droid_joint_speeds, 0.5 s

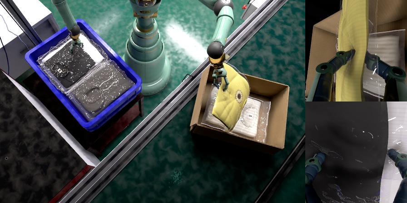R joints 61 90 -123 103 36 -27 -79, 180 -433 207, 15 -15 -98, -67 71 -21, 68, tips 0 -40 96, 0 39 96. L joints 103 48 -92 71 53 -59 90, 609 329 587, 76 28 -59, -23 -72 -65, 1, tips 0 8 95, 0 -3 96. Torso joints 384. Camera 974 -11 1486, -33 4 -94, 2 100 4

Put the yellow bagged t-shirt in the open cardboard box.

[0.00, -0.01, 0.00, -0.01, 0.00, 0.00, 0.01, 0.87, 0.000, 0.035, -0.006, 0.000, -0.043, -0.011, -0.25, -0.05, -0.02, -0.12, 0.12, 0.18, 0.16, 1.00, 0.000, 0.000, 0.000, 0.000, 0.000, 0.000, 0.002]
